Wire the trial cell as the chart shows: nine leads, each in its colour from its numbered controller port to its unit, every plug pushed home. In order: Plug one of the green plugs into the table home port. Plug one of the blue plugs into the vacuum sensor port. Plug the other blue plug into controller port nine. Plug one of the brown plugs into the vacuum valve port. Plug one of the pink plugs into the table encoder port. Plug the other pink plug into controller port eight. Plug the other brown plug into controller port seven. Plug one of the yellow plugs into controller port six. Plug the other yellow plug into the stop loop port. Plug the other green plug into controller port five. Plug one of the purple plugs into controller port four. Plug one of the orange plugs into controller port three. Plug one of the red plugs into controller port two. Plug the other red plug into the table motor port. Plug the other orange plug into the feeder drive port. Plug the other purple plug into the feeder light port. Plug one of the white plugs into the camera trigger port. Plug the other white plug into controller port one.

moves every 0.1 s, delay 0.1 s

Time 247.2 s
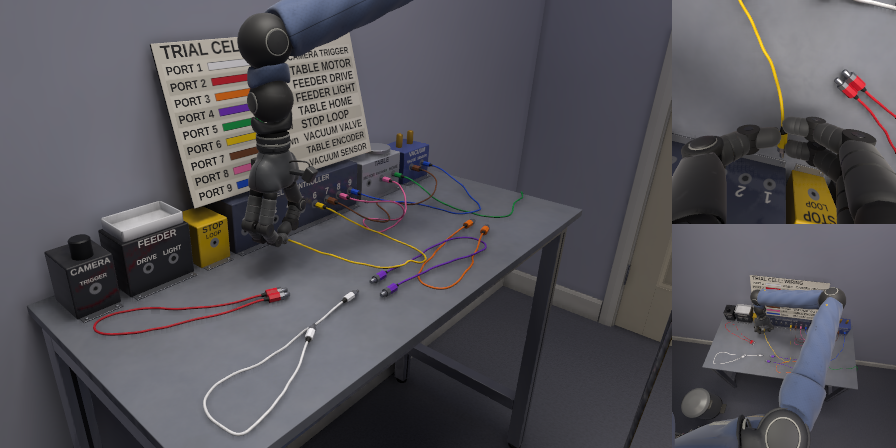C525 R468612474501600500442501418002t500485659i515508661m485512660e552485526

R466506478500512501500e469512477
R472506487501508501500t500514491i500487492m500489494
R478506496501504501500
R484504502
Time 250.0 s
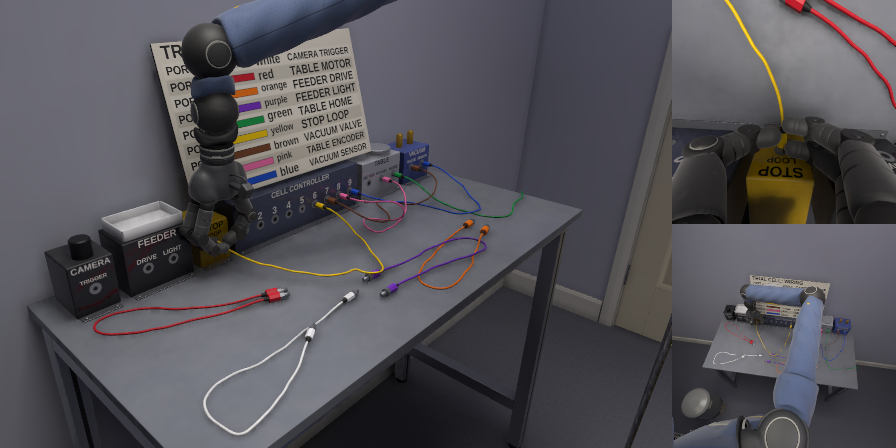C525 R446615475495600505432500427002t500485660i515507662m485512660e540489516

R501499499
R501499499
Rt500519487i500483489m500485491
hold
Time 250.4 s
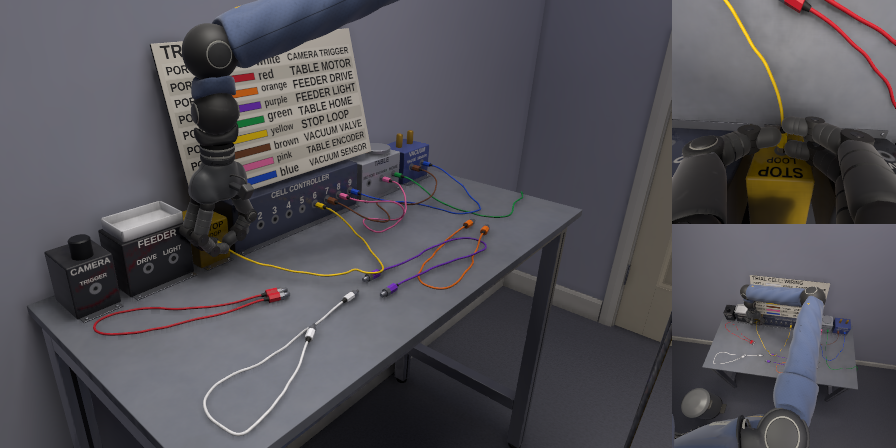C525 R446615475495600506431500427002t500485660i515507662m485512660e540489516

hold
hold
R501498500
hold
hold
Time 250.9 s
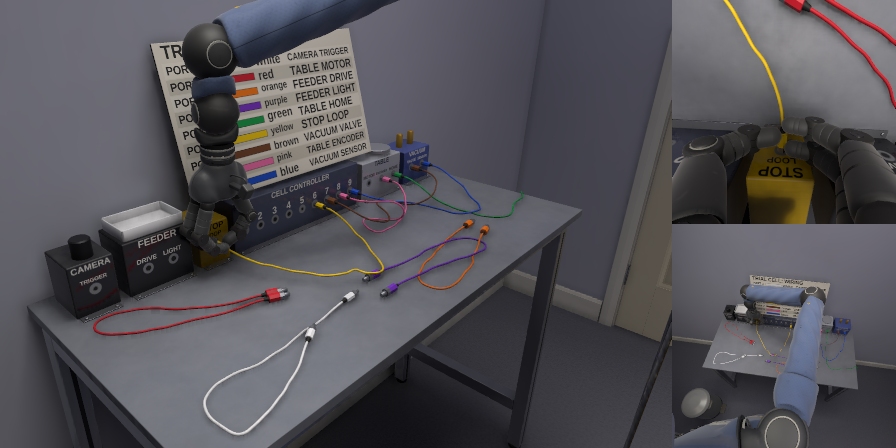C525 R446615475495600505431500427002t500485660i515507662m485512660e540489516

R502498499t500517488i500486490m500487492
Rt500508494i500497495m500495496
Rt500497498i500510498m500505499
R501497498t500493500i500512499m500508500
R501497497t500491500i500514499m500509500
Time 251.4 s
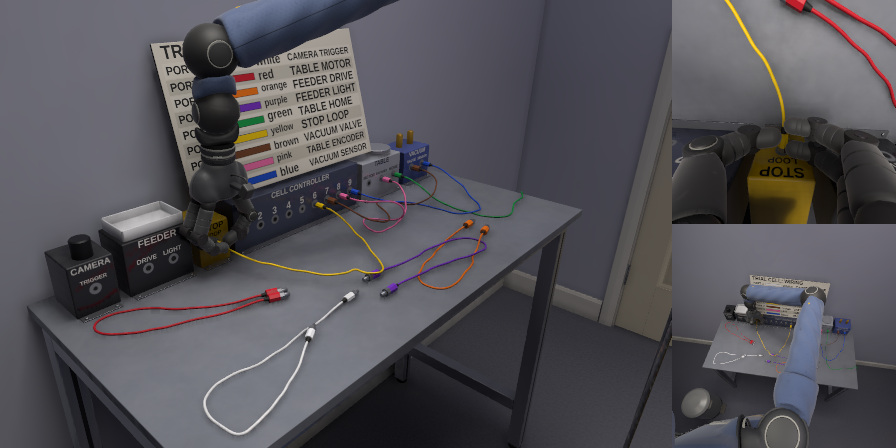C525 R446615475495600505431500427009t500483658i515513660m485515660e540489517

R501497497t500494500i500508500m500506500
R502494497t500498500i500503500m500502500
R504490496
R507490493
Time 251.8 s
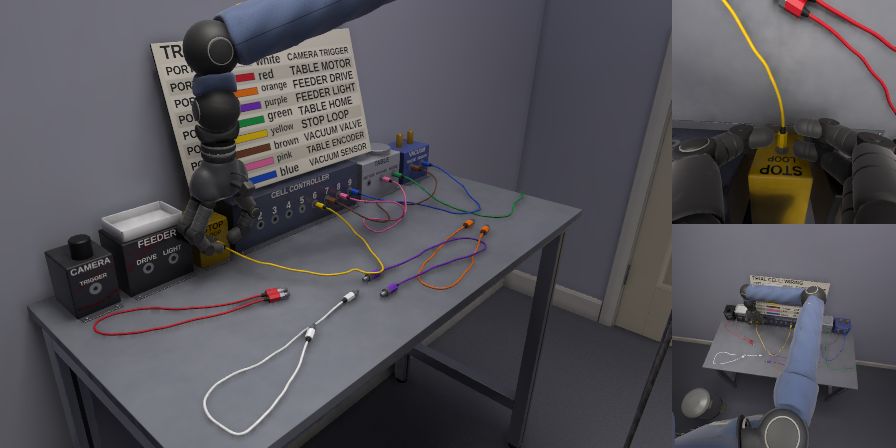C525 R447613474494600506431500427021t500478659i515521660m485521660e541488517

R512491491500499500500
R522489490500498500500
R531487493500496500500
R537488503500492499500e525492519
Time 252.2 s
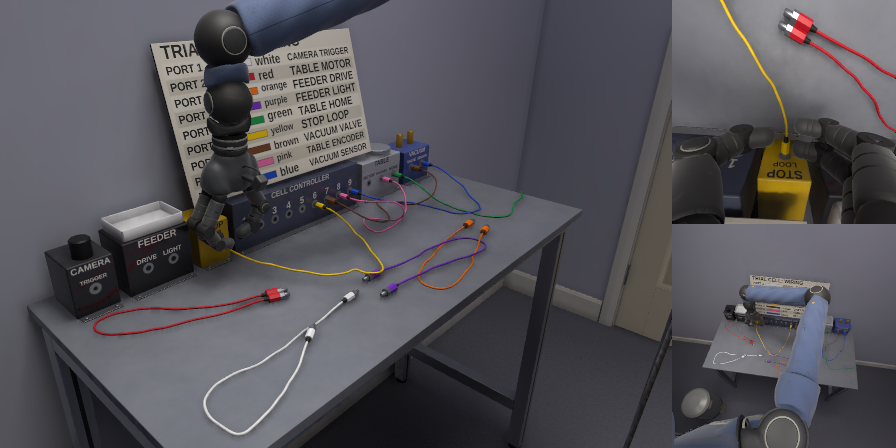C525 R456609470494600506434500425021t500478659i515521660m485521660e546486522

R540490515499489499500e532489523
R540493527499487499500
R540497537499486499500
R541498541499485498500
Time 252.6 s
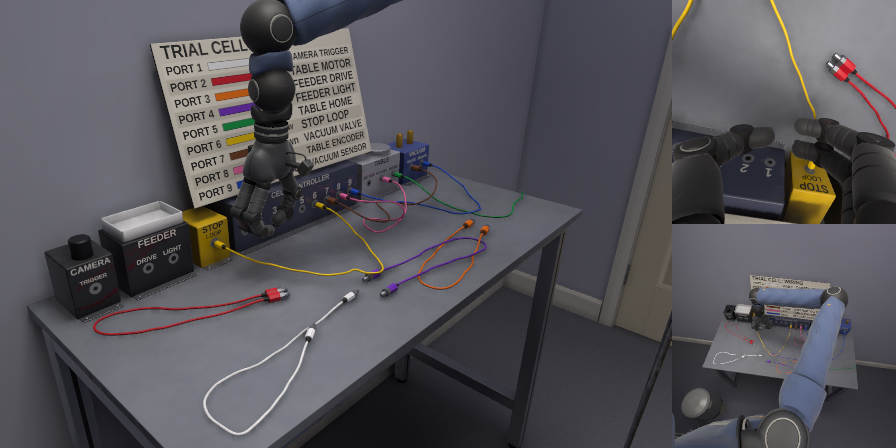C525 R473606482493600504449500414021t500478659i515521660m485521660e564482533

R544499538500484498500
R546499535500484499500e552495522
R550499533500484499500e554495520
R553498530500484499500e557497518
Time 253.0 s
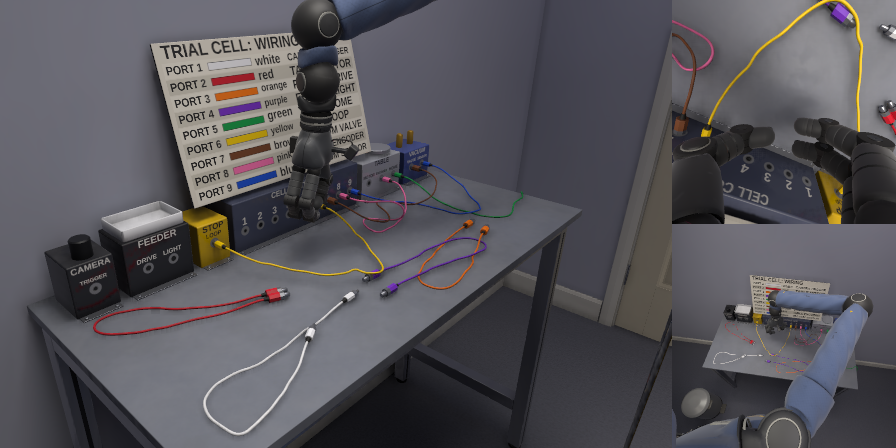C525 R493606498494600502472500404021t500478659i515521660m485521660e588480543

R555499528500484498500e556498515
R555498528500484498500e557499512
R554499528500485499500e560499510
R556499528500485499500
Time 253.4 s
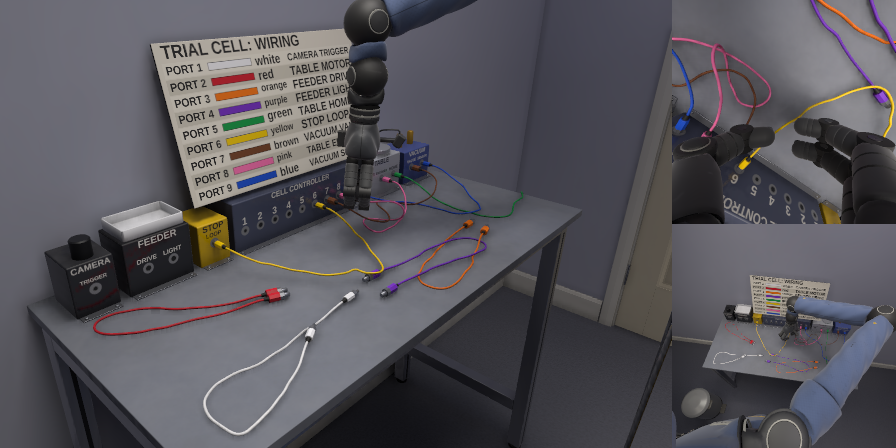C525 R518606511495600500496500400021t500478659i515521660m485521660e614479549

R556498527500484498500
R554498527500484498500
R555499528500484498500
R555499528501484499500
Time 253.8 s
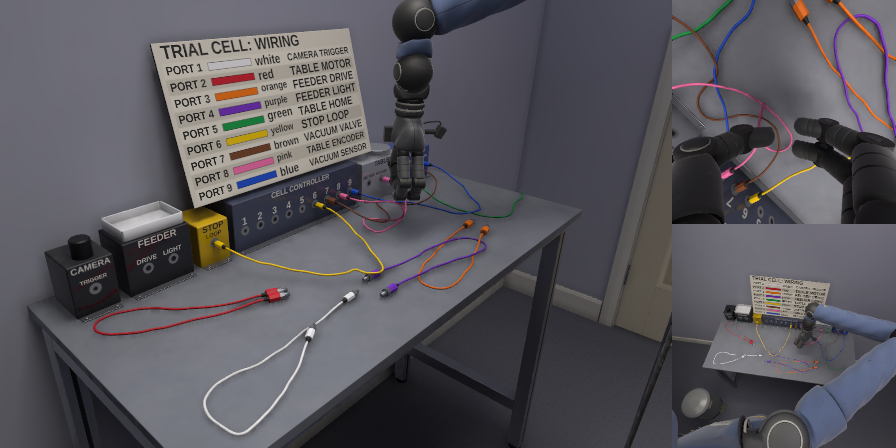C525 R542606524496600499521500402021t500478659i515521660m485521660e642480550

R556499528501484499500
R556499527500484498500
R555499527500485498500
R554499528501485499500
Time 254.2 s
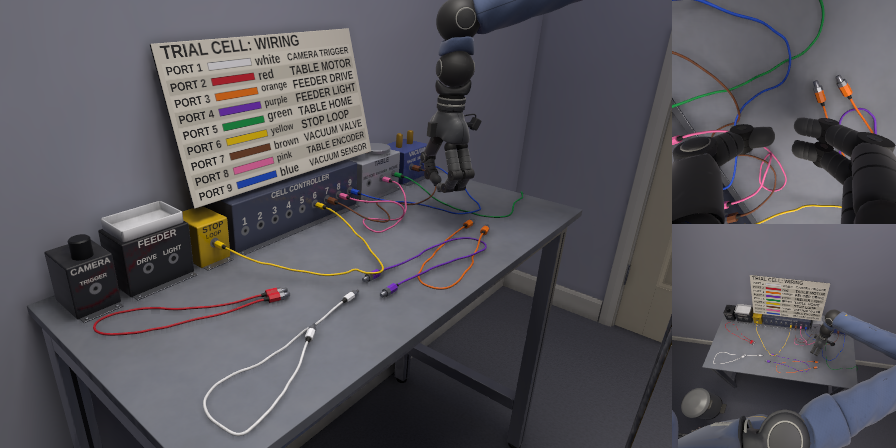C525 R566606537498600499544500410021t500478659i515521660m485521660e668481545

R554498528501484499500
R555498527501484499500e551506479
R555499527501484499500
R555500527501485499500
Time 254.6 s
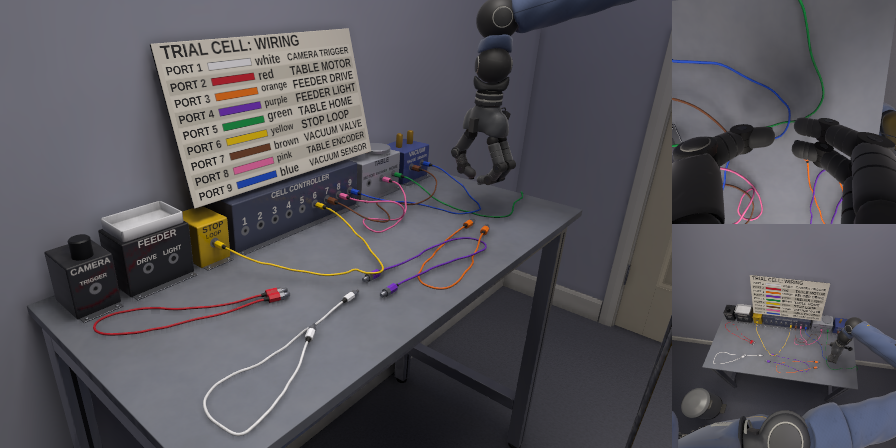C525 R590606550498600499565500424021t500478659i515521660m485521660e692483536

R554501526501486499500
R547503523501489499500e530505482
R540506520501492499500
R529508514501495499500
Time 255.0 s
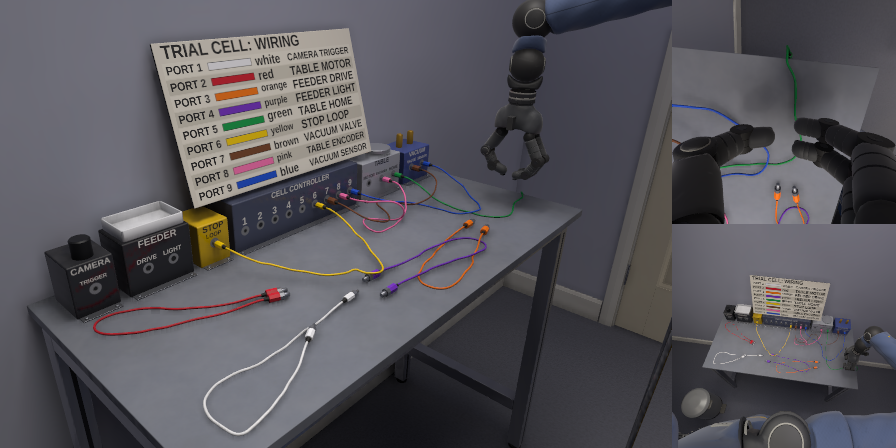C525 R611608561499600499577500436021t500478659i515521660m485521660e707485528

R519507508501497499500
R509504504
R504501501
hold
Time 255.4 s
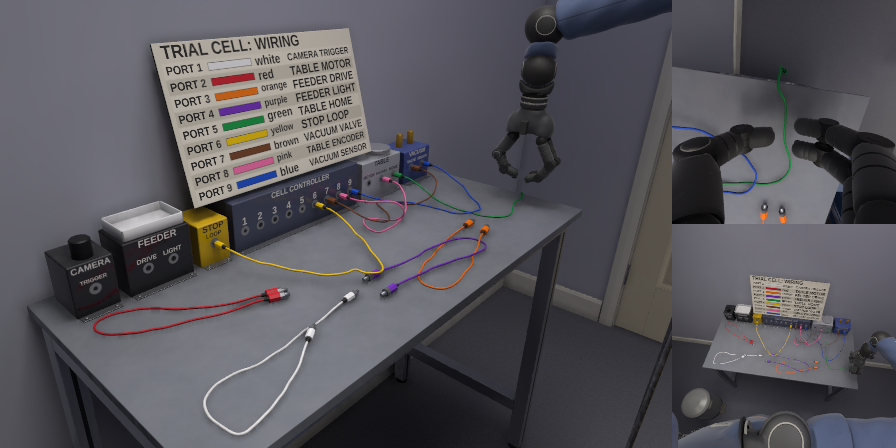C525 R616611564500600500579500439021t500478659i515521660m485521660e710484526

R500499499
hold
hold
R501501498500501500500t500503500i500497500m500497500
R502504498500502500500t500504498i500498499m500498499
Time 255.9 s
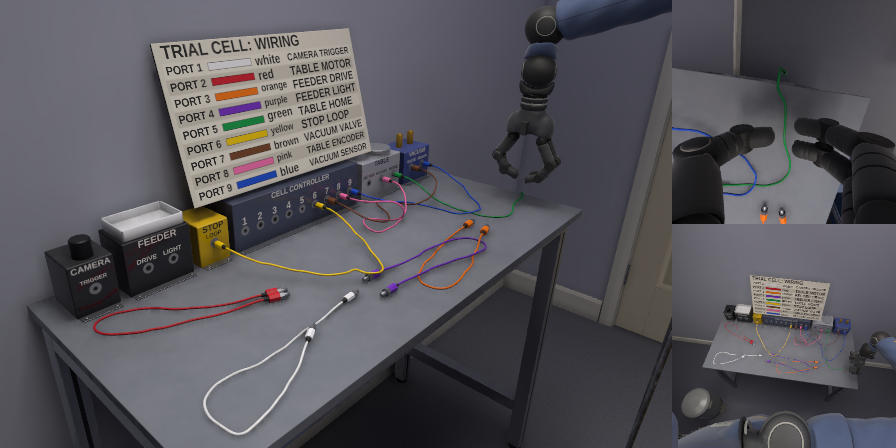C525 R617612564500600500578500438020t500478659i515520660m485520660e709484526

R503510498500505500500t500503500i500497500m500497500
R504516499500507500500t500503499i500498499m500498499
R504518500500508500500t500500501i500499501m500499501e497504502
R504517500500508501500t500502499i500498499m500498499e497503502
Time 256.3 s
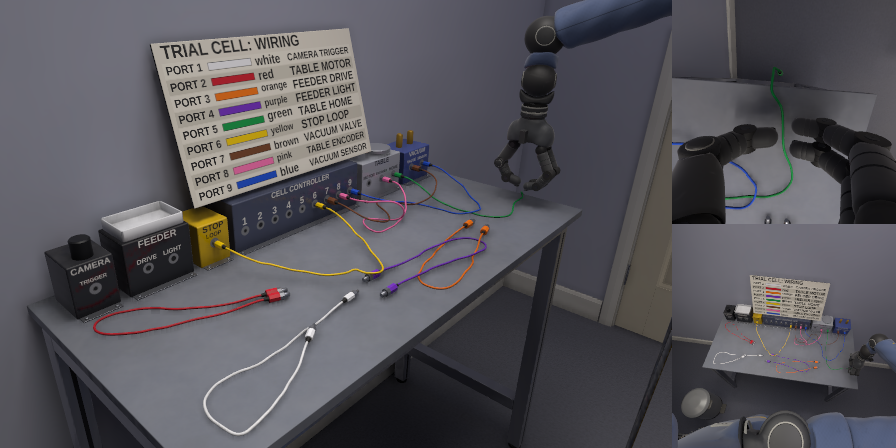C525 R618619564500600500572499431013t500482658i515518659m485518659e708485527

R503512499501505501500t500499501i500500501m500500501e497500502
R503507499501503500500e496502502
R501506499
R500507499
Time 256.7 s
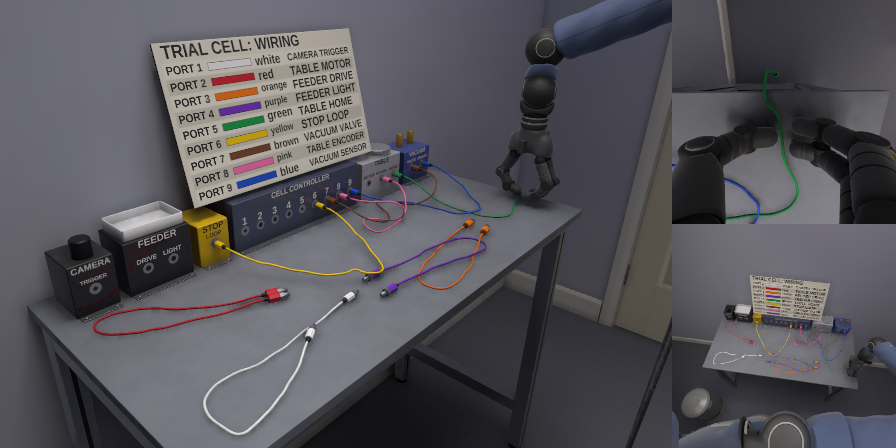C525 R618624564500600500568500427014t500481659i515518660m485518660e707485528

R501508498
R500505499
R500502499
hold
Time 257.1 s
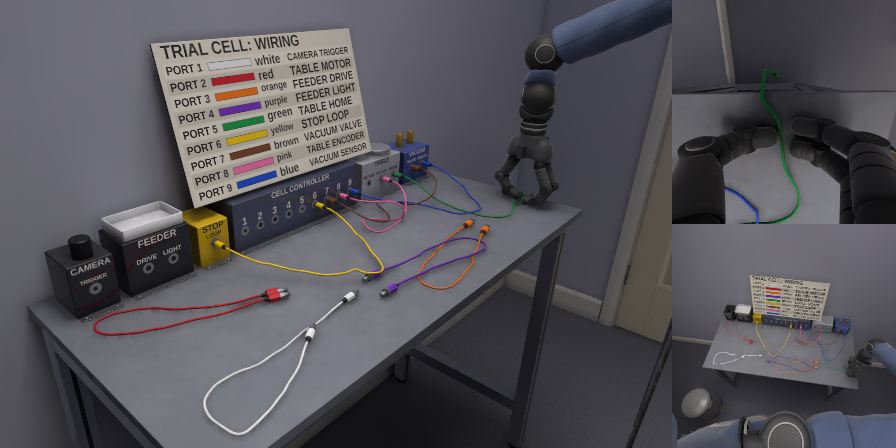C525 R619626564500600500568500427014t500481658i515517660m485517660e706485529

hold
R500500500t500505500i500495500m500495500
R501499500
R501499500i500495500
Rt500503500i500495500m500496500
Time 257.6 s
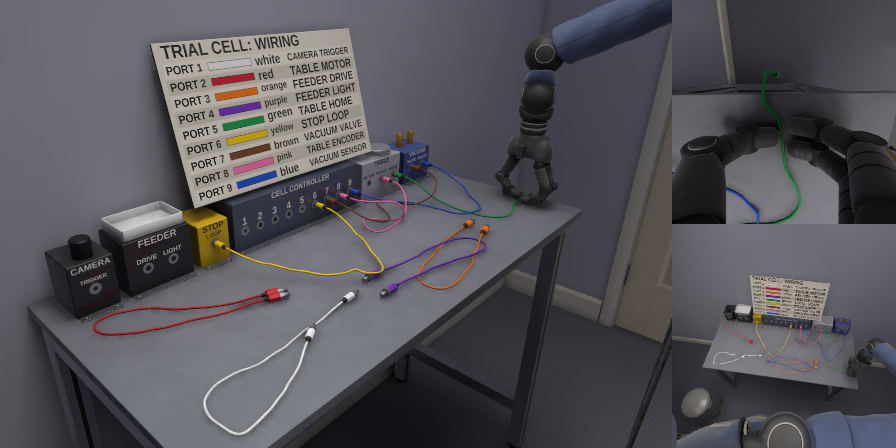C525 R619626565500600500568500427005t500486658i515513660m485513659e706485528

Rt500503501m500496501
R500498498t500503500i500496500m500496500
Rt500504500i500495500m500496500
Rt500504500m500495500
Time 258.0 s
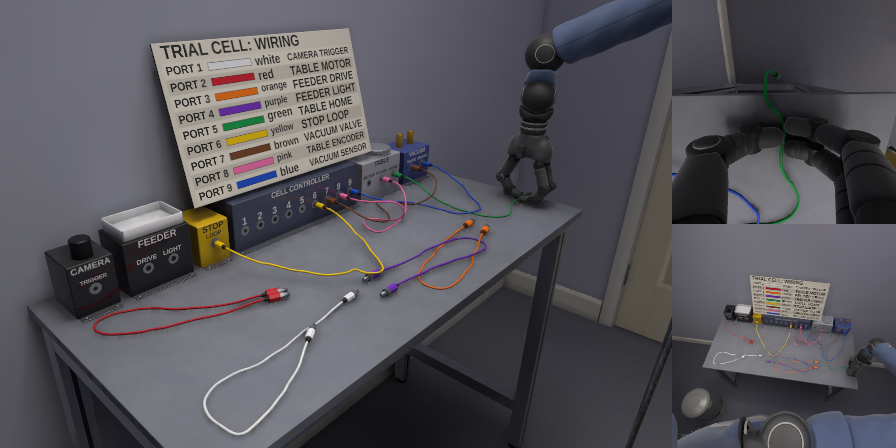C525 R619626565500600500568500427000t500488659i515509660m485510660e706485528

R501497499t500505500i500495500m500495500
R501495499t500500499i500495500m500495500
R500494499t500502498i500498499m500498499
R500492499t500505496i500496497m500496497
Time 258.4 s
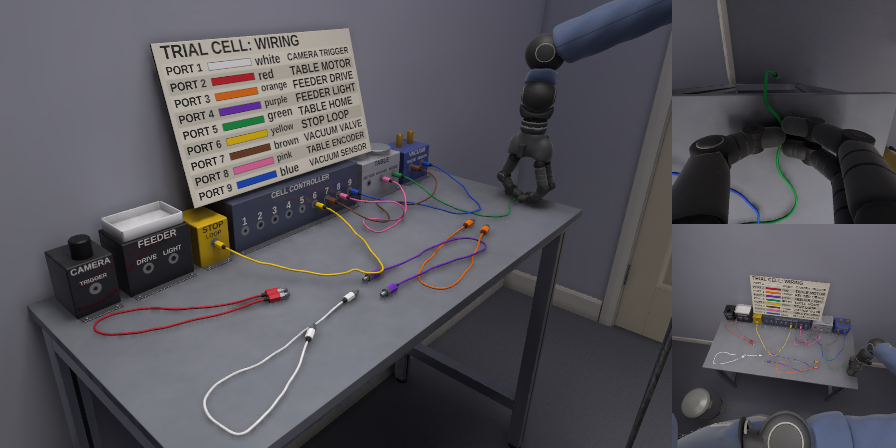C525 R619625565500600500568500427000t500489660i515506661m485507661e706485528

R501487500t500508495i500495496m500495496
R502482501t500508496m500494497
R503477502502500501500e512502492
R503472503505500502500t500507496m500495497e521503486
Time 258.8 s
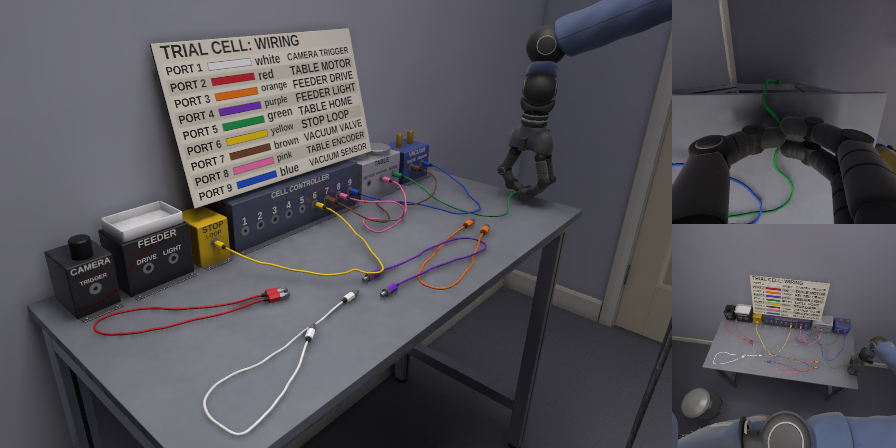C525 R619619566499600501568501427000t500490659i515505660m485506660e710485525

R505465503508500503500e526503481
R506460504511500504500e531502476
R506457504512500505500e532503473
R505455504513501506500e531504471
